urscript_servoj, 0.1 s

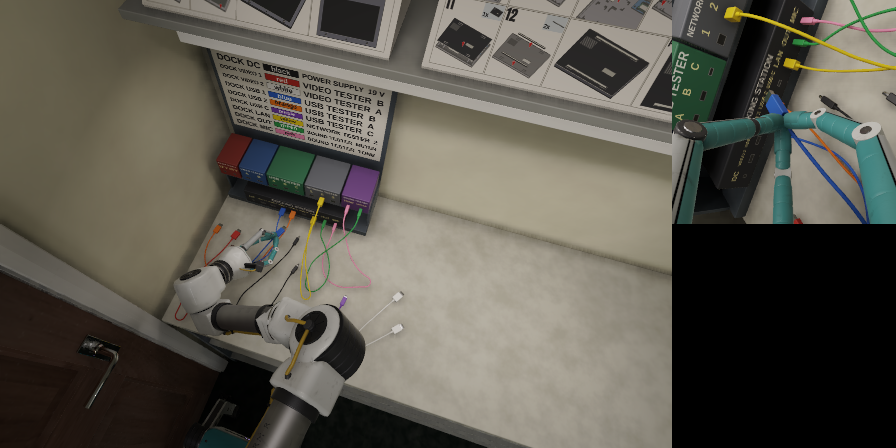R joints 90 13 -128 105 26 -83 -50, 680 2 132, 81 -18 -56, -55 13 -83, 0, tips 0 -6 200, 5 2 201, -5 2 201. Torso joints 464. Base. Camera 300 -313 1097, 44 15 -88, 34 -94 1
servoj([1.5622, 0.2288, -2.2280, 1.8239, 0.4466, -1.4462, -0.8765])
rq_move(255)
set_thumb([0.000, -0.006, 0.200])
set_index([0.005, 0.002, 0.201])
set_middle([-0.005, 0.002, 0.201])
set_torso([0.464])
set_base([0.000, 0.000, 0.0000])

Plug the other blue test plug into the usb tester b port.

servoj([1.5951, 0.2969, -2.1974, 1.7759, 0.3505, -1.2486, -1.0388])
set_thumb([0.000, -0.001, 0.198])
set_index([-0.005, -0.003, 0.197])
set_middle([0.004, -0.002, 0.197])
set_torso([0.465])
set_base([0.000, 0.000, 0.0001])
